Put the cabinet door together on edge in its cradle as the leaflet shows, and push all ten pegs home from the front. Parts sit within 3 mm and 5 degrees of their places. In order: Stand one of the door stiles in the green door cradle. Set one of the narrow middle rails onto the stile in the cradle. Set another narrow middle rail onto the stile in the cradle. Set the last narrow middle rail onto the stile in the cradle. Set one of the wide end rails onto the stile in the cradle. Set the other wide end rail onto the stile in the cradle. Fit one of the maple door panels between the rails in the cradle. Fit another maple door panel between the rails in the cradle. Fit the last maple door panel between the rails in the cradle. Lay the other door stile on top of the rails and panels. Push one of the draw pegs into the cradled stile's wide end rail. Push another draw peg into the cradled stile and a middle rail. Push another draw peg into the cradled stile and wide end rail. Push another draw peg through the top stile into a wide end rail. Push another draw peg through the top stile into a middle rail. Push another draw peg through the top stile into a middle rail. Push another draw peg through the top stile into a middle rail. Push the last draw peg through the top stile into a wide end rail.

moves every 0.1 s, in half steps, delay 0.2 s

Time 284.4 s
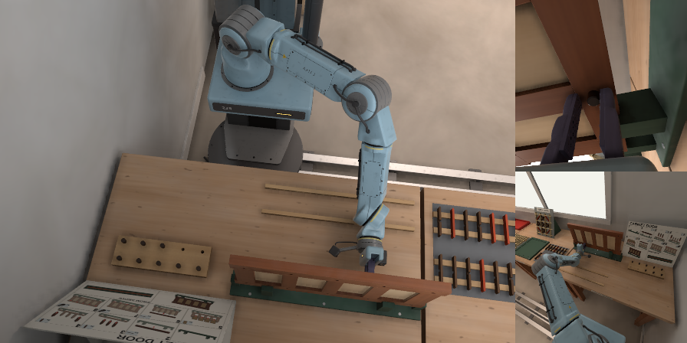C566 R564803305488504401503600504022e560742410

hold
R500504500
R501506502
R503504514
R501500532
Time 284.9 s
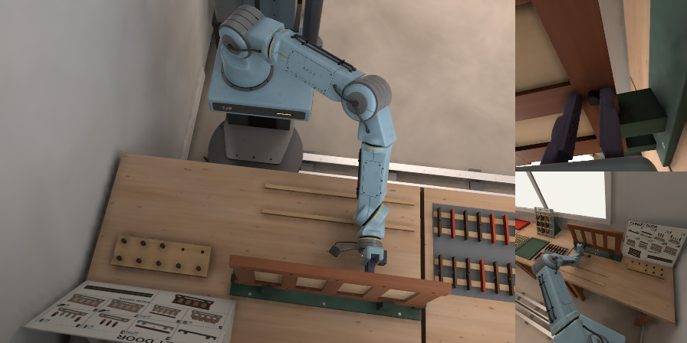C566 R564803305488504401503600504022e560743410

R487494552506502498500
R465492560512506493500
R430488546521510488500
R401488526529512485500
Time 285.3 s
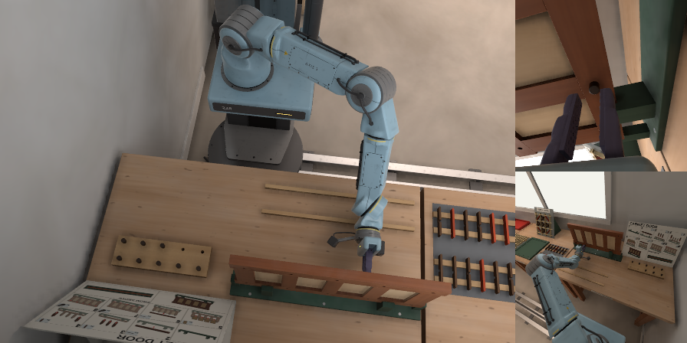C566 R561802315487509401505600508022e562735415

R386488515532514482500
R385490517532516482500
R385490517532516482500e418414469
R385490517533516481500e407418469
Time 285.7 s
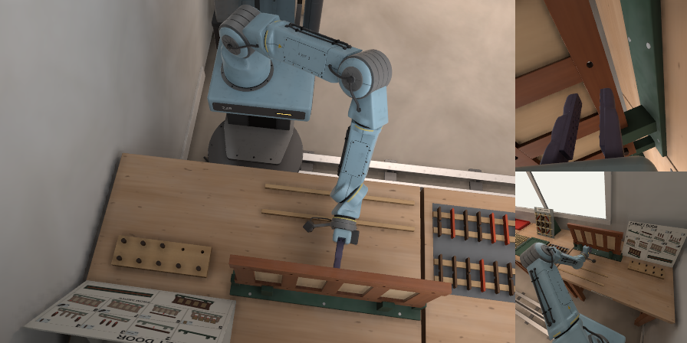C566 R538800319480531407518594528022e551717412

R387492517533514481500
R390494520532514484500
R388494521532514482500
R386496521533516481500
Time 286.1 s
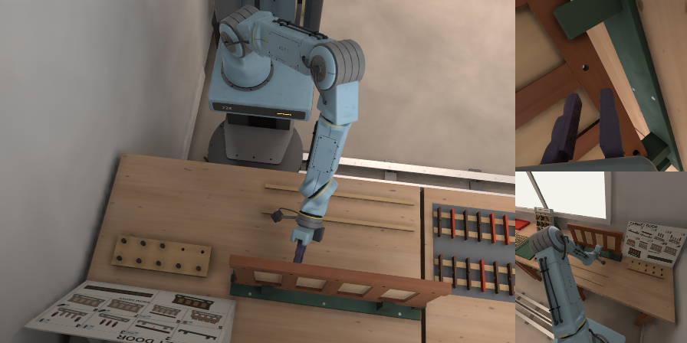C566 R514798323476555420534582547022e531701405

R387496519533514481500
R392498519532514482500
R386500521532516482500
R389504522533514481500
